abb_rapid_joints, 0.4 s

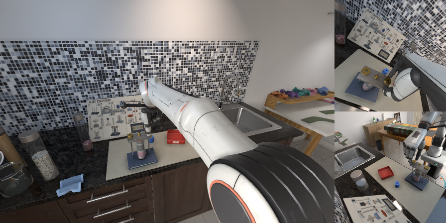R joints -10 0 96 -24 56 0, 637 96 197, -1 1 -100, 100 -3 -1, 21, tips 22 37 177, 21 97 179, 9 62 105, -14 57 93, -30 55 84. Torso joints 430. Camera 30 136 618, 86 -20 -46, -23 -97 0
MoveAbsJ [-9.7,0.0,96.4,-23.5,56.1,0.4], vmax, fine, tool0;
g_MoveTo 21.3;
Set_thumb [21.7,36.6,177.1];
Set_index [21.2,96.8,178.5];
Set_middle [9.1,61.7,105.2];
Set_ring [-13.9,57.3,93.4];
Set_little [-30.1,55.3,84.3];
Set_torso [430.0];

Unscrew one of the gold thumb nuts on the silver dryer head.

MoveAbsJ [-18.2,4.7,91.0,-52.3,74.4,39.4], vmax, fine, tool0;
g_MoveTo 21.1;
Set_thumb [21.8,36.6,177.1];
Set_index [20.7,96.3,178.4];
Set_middle [9.0,62.1,105.0];
Set_ring [-14.0,57.2,93.4];
Set_little [-29.8,55.3,84.4];
